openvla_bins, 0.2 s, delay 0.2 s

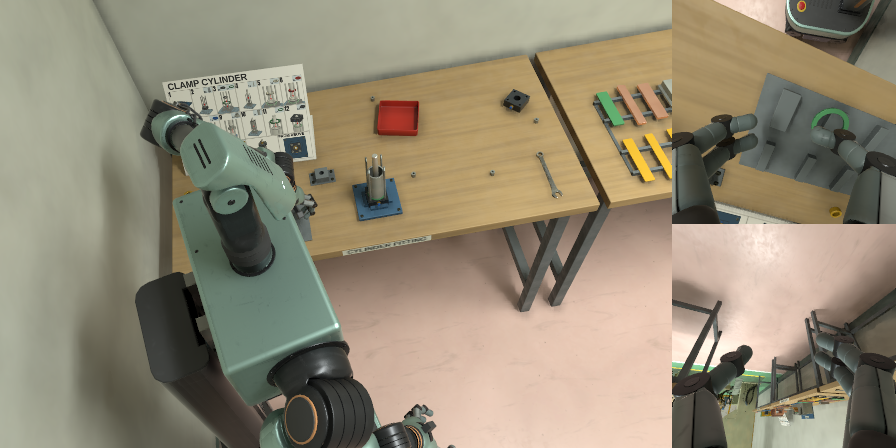R 225 462 1317, 51 19 84, -57 -66 49, 70, tips 0 -44 145, 12 43 147, -12 43 147. L -120 -11 1708, 9 54 84, -89 43 -18, 53, tips 0 36 133, 12 -34 133, -12 -34 133. Base. Camera 2317, -9 -54 -84

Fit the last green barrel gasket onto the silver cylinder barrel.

128 128 128 128 128 128 141 128 128 128 128 128 128 128 128 128 114 135 131 130 138 142 106 128 128 128 128 128 128 128 128 128 128 128 128
